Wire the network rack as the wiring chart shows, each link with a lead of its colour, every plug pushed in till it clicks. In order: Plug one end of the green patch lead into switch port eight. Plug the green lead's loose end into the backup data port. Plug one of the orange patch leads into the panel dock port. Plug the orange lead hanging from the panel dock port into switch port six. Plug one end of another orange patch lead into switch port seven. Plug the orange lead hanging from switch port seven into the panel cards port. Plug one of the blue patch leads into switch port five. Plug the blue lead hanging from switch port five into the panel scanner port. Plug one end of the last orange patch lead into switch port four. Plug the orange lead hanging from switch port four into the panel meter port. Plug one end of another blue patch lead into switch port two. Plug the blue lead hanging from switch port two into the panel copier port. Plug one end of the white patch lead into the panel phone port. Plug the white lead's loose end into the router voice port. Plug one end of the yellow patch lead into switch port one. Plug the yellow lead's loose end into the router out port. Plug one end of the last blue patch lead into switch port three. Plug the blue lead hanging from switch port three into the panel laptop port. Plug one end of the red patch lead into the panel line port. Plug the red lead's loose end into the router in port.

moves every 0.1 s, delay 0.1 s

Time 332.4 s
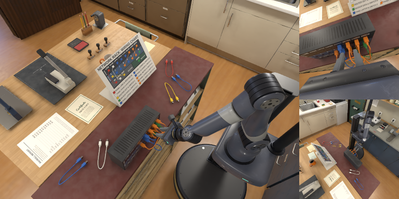C556 R516740367443572540558500581029e596628347

R501489513501506500504
R500492512500505500500
R501494508500503501500
R501497504500501501497
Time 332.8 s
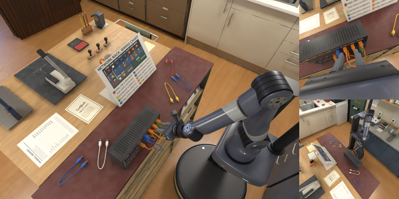C556 R517735371446571545564500577033e600626348

hold
hold
hold
hold
B498500500
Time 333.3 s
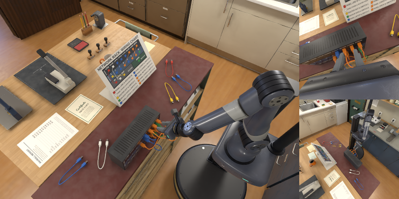C556 R517734372445570546565501576030e601626348

B491500500
B481500500
B471500499
B462500499
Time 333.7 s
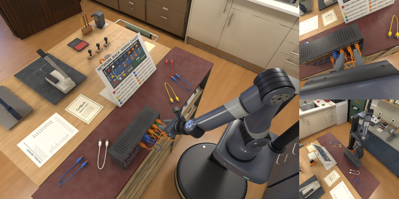C556 R520735376446570546565501576030e603626352

B454500499
B446500499
B441500499
B436500499
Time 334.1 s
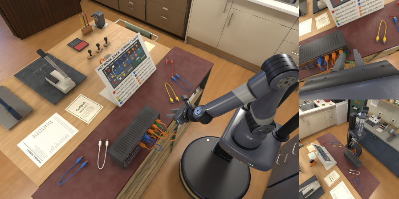C556 R532734394446570546565501576030e614626368

B432500499
B431500499
B431500499
B433500498
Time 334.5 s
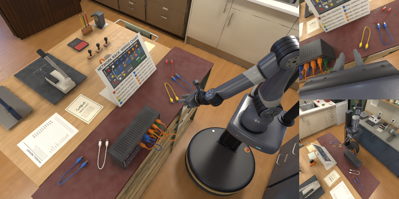C556 R549734418446570546565501576030e630626391

B435500498
B440500499
B445499500
B453499499
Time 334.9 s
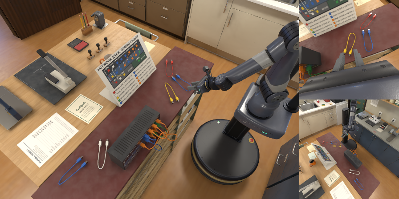C556 R565734441446570546566501576030e646626414

R499500499 B461500499
B470500499
B479500500
B489500500
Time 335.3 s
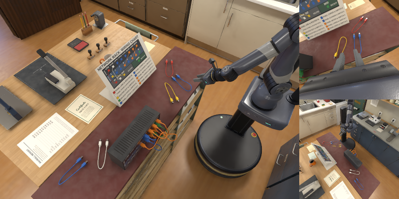C556 R574734455446570546566501575030e656626429

hold
hold
hold
hold
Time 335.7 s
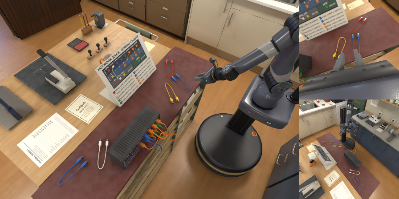C556 R575734455446570546566501575030e658626431

R500500501
R498502503500501500500
R495505506
R492509512500502499500
R489513517500504499500
